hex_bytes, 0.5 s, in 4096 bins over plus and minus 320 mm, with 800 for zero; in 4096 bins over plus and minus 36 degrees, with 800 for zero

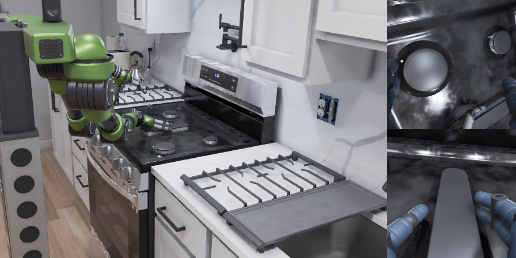R -116 716 2045, 83 34 44, 52 -17 -84, 60, tips 0 -39 146, 12 37 146, -12 39 147. L -306 604 2178, 29 89 34, 93 -34 9, 126, tips 0 75 145, 12 -74 147, -12 -74 147. Base. Camera 725, 1 34 94, 100 -3 0

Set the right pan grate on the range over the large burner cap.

85F80E7DB80080080086180080080080080080080080080081F8227A7800800800000800800800800800800800800800800800800
